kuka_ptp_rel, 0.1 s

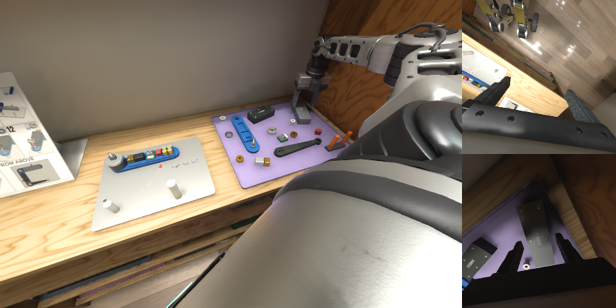R joints 102 84 -118 56 -80 78 13, 335 -674 54, 0 0 -100, -68 -73 0, 65. L joints 3 126 27 112 135 -99 34, 300 310 353, 0 0 -100, 0 100 0, 110. Torso joints 365. Base. Head -42 50. Camera 97 -52 434, 48 -43 -77, -67 -74 0

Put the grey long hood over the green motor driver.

R: PTP_REL {A1 -0.64, A2 -0.22, A3 -0.20, A4 -0.16, A5 0.52, A6 -0.67, A7 -0.05}
